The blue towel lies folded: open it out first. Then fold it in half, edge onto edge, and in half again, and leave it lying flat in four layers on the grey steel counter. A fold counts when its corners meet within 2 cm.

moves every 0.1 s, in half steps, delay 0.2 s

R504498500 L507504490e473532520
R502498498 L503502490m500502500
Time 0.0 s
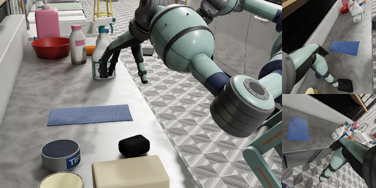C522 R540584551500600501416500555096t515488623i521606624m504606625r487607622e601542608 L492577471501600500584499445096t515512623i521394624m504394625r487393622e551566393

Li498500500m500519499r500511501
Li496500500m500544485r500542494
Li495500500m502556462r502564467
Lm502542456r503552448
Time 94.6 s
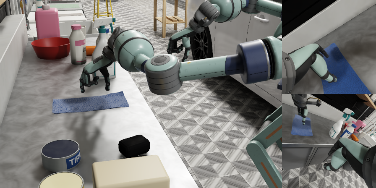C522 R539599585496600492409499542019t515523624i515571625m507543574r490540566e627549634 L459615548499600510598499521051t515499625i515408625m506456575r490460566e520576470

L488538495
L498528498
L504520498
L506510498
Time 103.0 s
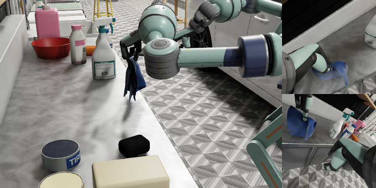C522 R539599585496600492409499542019t515523624i515571625m507543574r490540566e627548634 L492593555498599510598499521000t512464624i517450625m507455563r490457556e519565473

hold
hold
hold
hold
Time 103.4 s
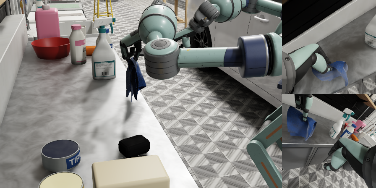C522 R539599585496600492409499542019t515523624i515571625m507543574r490540566e627548634 L492593555499599510598499521000t512464624i517450625m507455563r490457556e519565473

hold
hold
hold
hold
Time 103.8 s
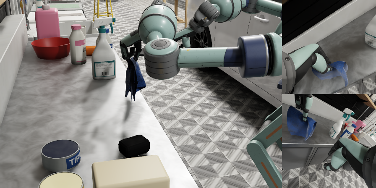C522 R539599585496600492409499542019t515523624i515571625m507543574r490540566e627548634 L492593555498599510598499521000t512464624i517450625m507455563r490457556e519565473

hold
hold
hold
hold
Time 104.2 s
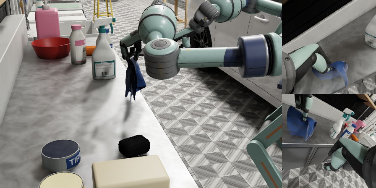C522 R539599585496600492409499542019t515523624i515571625m507543574r490540566e627548634 L492593555498599510598499521000t512464624i517450625m507455563r490457556e519565473

hold
hold
L472514492500500498500
L441530486500500496500
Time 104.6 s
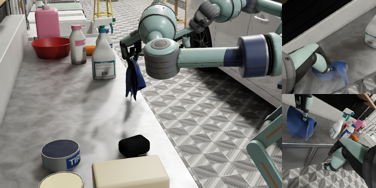C522 R539599585496600492409499542019t515523624i515571625m507543574r490540566e627548634 L492593555498599510598499521000t512464624i517450625m507455563r490457556e519565473

L425534479500500494500
L425528479502500494500
L431522481502500494500
L435522484502500494500
